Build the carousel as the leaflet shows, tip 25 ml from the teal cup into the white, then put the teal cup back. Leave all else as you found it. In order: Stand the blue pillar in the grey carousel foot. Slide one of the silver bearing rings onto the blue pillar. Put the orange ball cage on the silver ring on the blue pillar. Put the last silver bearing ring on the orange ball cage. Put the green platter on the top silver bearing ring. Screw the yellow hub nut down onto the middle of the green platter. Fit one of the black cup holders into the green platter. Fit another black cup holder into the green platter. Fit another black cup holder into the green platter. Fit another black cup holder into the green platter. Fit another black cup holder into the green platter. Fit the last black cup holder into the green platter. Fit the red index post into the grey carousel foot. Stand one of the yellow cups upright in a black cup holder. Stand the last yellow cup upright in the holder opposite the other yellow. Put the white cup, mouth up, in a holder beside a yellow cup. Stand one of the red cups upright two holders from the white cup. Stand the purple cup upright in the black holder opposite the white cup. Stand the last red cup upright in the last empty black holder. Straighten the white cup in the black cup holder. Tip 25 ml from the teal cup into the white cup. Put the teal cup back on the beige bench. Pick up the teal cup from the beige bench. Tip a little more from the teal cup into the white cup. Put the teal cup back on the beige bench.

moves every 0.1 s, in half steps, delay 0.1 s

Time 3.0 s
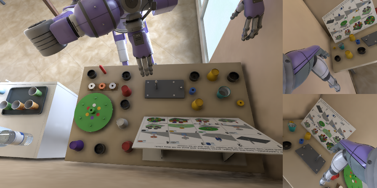C567 R485638340500600500521500402096t515488623i521606624m504606625r487607622e409592337 L582637372500600500479500598096t515512623i521394624m504394625r487393622e579639450

hold
R500494500e503506495 L500494500
R500478502e505506493 L500478502e502494487
R500462502e507498493 L500462502e504488477
R500454500e505488495 L500454500e504476479
R500456498e504482497 L500454498e503470483
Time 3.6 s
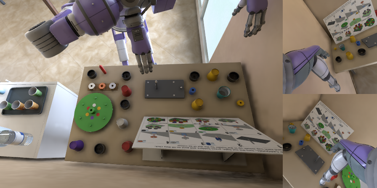C567 R485631340500600500521500402096t515488623i521606624m504606625r487607622e410591336 L582630372500600500480500598096t515512623i521394624m504394625r487393622e580635447

R500464500e504482497 L500462498e500472488
R500478500e504490497 L500478498e498484490
Re504502497 Le499500492
hold
hold
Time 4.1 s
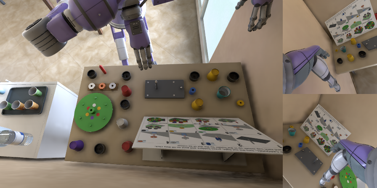C567 R485626340500600500521500402096t515488623i521606624m504606625r487607622e411589336 L582625372500600500479500598096t515512623i521394624m504394625r487393622e580632444

R500498500
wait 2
Li501500500r500507501
Li502500500m501500500r500533498
Lm502500500r502561474
Lr502553453
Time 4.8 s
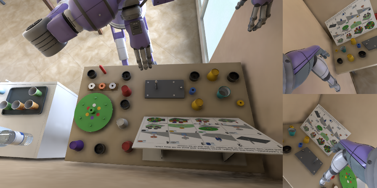C567 R485625340500600500521500402096t515488623i521606624m504606625r487607622e411589336 L582624372500600500479500598096t515512623i523395624m505394625r487418621e580632444

Li501500500r504527452
Lr501506475
hold
Lr500500495
hold
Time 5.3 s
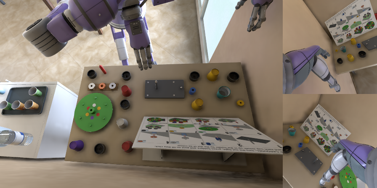C567 R485625340500600500521500402096t515488623i521606624m504606625r487607622e411589336 L582624372500600500480500598096t515512623i524395624m506394625r490460570e580632444

Ri501500500r500494501
Ri502500500m501500500r500467498
Rm502500500r502439474
Rm502500500r502447453
Ri501500500r504473452
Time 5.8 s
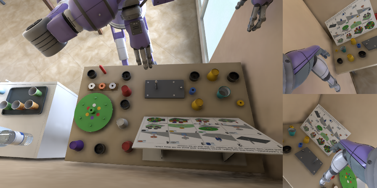C567 R485625340500600500521500402096t515488623i523605624m505606625r486567616e411589336 L582624372500600500480500598096t515512623i524395624m506394625r490460566e580632444

Rr501494475
hold
Rr500500495
hold
R501504504504500499500
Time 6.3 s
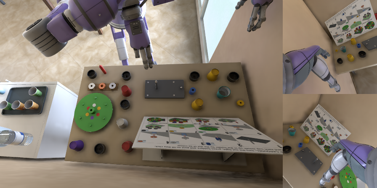C567 R485625340500600500521500402096t515488623i524605624m506606625r490540569e411589336 L582624372500600500480500598096t515512623i524395624m506394625r490460566e580632444

R504510509509500496500e498506498
R505516517517502493500e494504499
R507522527525504491500e492502500
R509526539535506489500e489506498
R511528549542510486500e487508498
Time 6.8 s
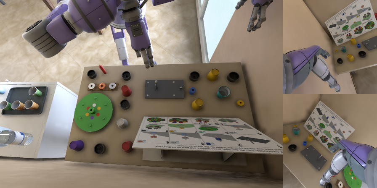C567 R486629344505599511519510402096t515488623i524605624m506606625r490540566e410590335 L582624372500600500479500598096t515512623i524395624m506394625r490460566e580632444

R513524559550514484500e483508497
R513518569558518483500e479508498
R516506572566522481500e475510499
R518492576574530480500e473512499
R524472575581538478500e469512500
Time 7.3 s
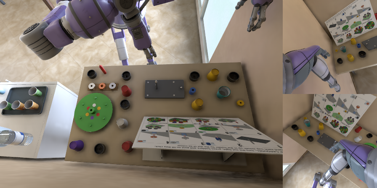C567 R491633365526577559510558419096t515488623i524605624m506606625r490540566e404593335 L582625372500600500480500598096t515512623i524395624m506394625r490460566e580632444

R528450570590544479500e464512501
R531428555596552482500e460508504
R535410532601558483500e460508506
R538392505607564486500e456510506
R535384471613566487500e451514507
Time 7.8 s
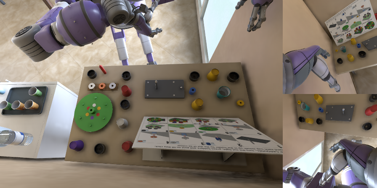C567 R500616379563516576501598479096t515488623i524605624m506606625r490540566e396594335 L582624372500600500480500598096t515512623i524395624m506394625r490460566e580632444

R531386437616570490500e449512510
R522392402623574493500e451514511
R509412374623572495500e454512513
R492438349625572495500e452512515
R475466334625572495500
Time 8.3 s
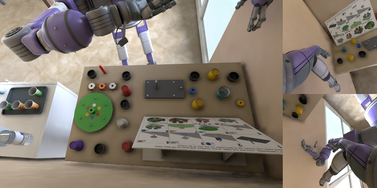C567 R508586358592461502526566571096t515488623i524605624m506606625r490540566e384596338 L582624372500600500480500598096t515512623i524395624m506394625r490460566e580632444

R456498331623570495500
R436530333625572495500
R421558350621570495500e457512520
R409578375613568495500e461514520
R402594403607566496500e463510521
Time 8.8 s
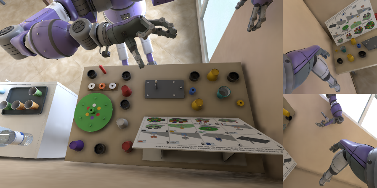C567 R494590311562508422577476559096t515488623i524605624m506606625r490540566e372599343 L582624372500600500480500598096t515512623i524395624m506394625r490460566e580632444

R394604426605566496500e463512521
R396602457595560498500e469510520
R401598480587556500500e470502522
R404594498582554503500e470502522
R411582515572548505500
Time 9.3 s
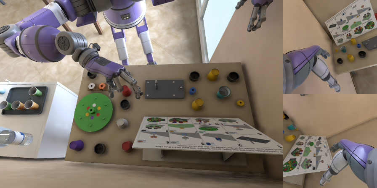C567 R466619295521577439586456474096t515488623i524605624m506606625r490540566e363602349 L582624372500600500480500598096t515512623i524395624m506394625r490460566e580632444

R421570525562544505500
R435556531554538504500
R445546533546530506500
R457532529536524505500
R468524524527518505500
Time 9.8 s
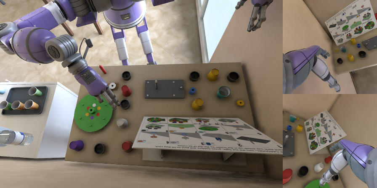C567 R444638304502599488566490425096t515488623i524605624m506606625r490540566e356603354 L582624372500600500480500598096t515512623i524395624m506394625r490460566e580632444

R479514516519512503500
R489508508511506502500
hold
hold
hold
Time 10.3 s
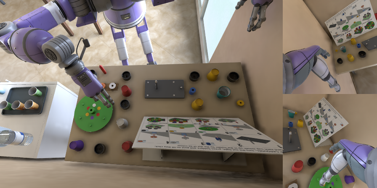C567 R440641307500600500560500420096t515488623i524605624m506606625r490540566e356604355 L582624372500600500480500598096t515512623i524395624m506394625r490460566e580632444

R499504516500488500500t500504501i500493501m500496500 L487502486500504500500t500496501i500507501m500504500
R496512533500476500500t500509501i500487501m500491500 L472508469500506500500t500491501i500512501m500509500
R494526544500462500500t500511501i500486500m500488500 L456524449500512500500t500489501i500514500m500512500
R493540548500448500500t500513500i500489500m500488500 L445538437500516500500t500487500i500511500m500512500
R492544544500440500500t500512500i500488500m500488500 L440550428500524500500t500488500i500512500m500512500
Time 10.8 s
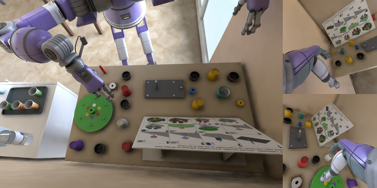C567 R439644313500600500572500431083t515497624i524592625m506597625r490540566e353606357 L576627366500600500484500599083t515503624i524407625m506403625r490460566e581629443

R493542540500440500500t500512500i500488500m500488500e483518517 L437556426498530500500t500488500i500506500m500512500
R495540538500440500500t500512500i500495500m500488500e488512512 L437558426498534500500t500494500i500505500m500505500
R495542538500440500500t500504500i500496500m500495500 L438558428498538500500t500495500m500505500
R494548542500440500500t500503500i500498500m500496500 L437560426498540502500t500491500i500506500m500504500r500500499
R492550544500444500500t500502500 L437562424496540503500t500499500i500501500m500502500r500500501
